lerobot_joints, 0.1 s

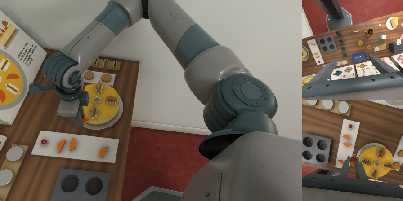R joints 88 60 -102 127 -99 79 58, 470 -299 149, 0 1 -100, 18 -98 -1, 20. L joints 96 43 -62 119 -69 115 -98, 475 215 432, 0 0 -100, 0 100 0, 128. Torso joints 775. Base. Camera 245 -4 801, -1 -56 -83, -98 -17 13
{"right_j1.pos": 87.6, "right_j2.pos": 60.0, "right_j3.pos": -101.6, "right_j4.pos": 127.1, "right_j5.pos": -99.5, "right_j6.pos": 79.5, "right_j7.pos": 57.5, "right_grip.pos": 16, "left_j1.pos": 96.1, "left_j2.pos": 42.8, "left_j3.pos": -62.3, "left_j4.pos": 119.4, "left_j5.pos": -69.1, "left_j6.pos": 114.8, "left_j7.pos": -97.7, "left_grip.pos": 100, "t1.pos": 775.2, "forward.pos": 0.0, "left.pos": 0.0, "turn_left.pos": 0.0}

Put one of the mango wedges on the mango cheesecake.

{"right_j1.pos": 88.3, "right_j2.pos": 64.2, "right_j3.pos": -101.7, "right_j4.pos": 122.6, "right_j5.pos": -97.7, "right_j6.pos": 79.4, "right_j7.pos": 35.2, "right_grip.pos": 14, "left_j1.pos": 96.1, "left_j2.pos": 42.8, "left_j3.pos": -62.4, "left_j4.pos": 119.3, "left_j5.pos": -69.1, "left_j6.pos": 114.8, "left_j7.pos": -97.7, "left_grip.pos": 100, "t1.pos": 775.3, "forward.pos": -0.2, "left.pos": 0.1, "turn_left.pos": 0.0}
